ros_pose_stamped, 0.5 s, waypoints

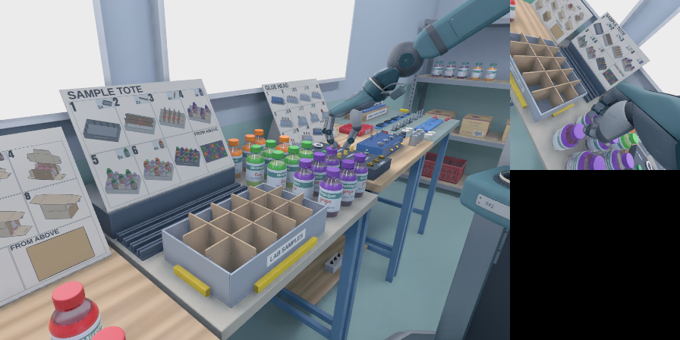R 348 -305 182, 0 0 -100, 66 -75 0, 12, tips 15 33 124, 22 61 125, 4 60 125. Base. Camera 909 259 412, -45 -81 -37, -88 48 3
pose: {position: {x: 0.3478, y: -0.3050, z: 0.1824}, orientation: {x: -0.937, y: -0.350, z: -0.001, w: 0.000}}
gripper: {position: 0.0123}
thumb: {thumb_x: 0.0153, thumb_y: 0.0334, thumb_z: 0.1239}
index: {index_x: 0.0215, index_y: 0.0611, index_z: 0.1254}
middle: {middle_x: 0.0037, middle_y: 0.0604, middle_z: 0.1250}
base: {forward: 0.0000, left: 0.0000, turn_left: 0.000}

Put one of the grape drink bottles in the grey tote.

pose: {position: {x: 0.3477, y: -0.3046, z: 0.1833}, orientation: {x: -0.937, y: -0.349, z: 0.000, w: -0.002}}
gripper: {position: 0.0129}
thumb: {thumb_x: 0.0153, thumb_y: 0.0335, thumb_z: 0.1239}
index: {index_x: 0.0215, index_y: 0.0610, index_z: 0.1254}
base: {forward: 0.0108, left: -0.0002, turn_left: -0.035}
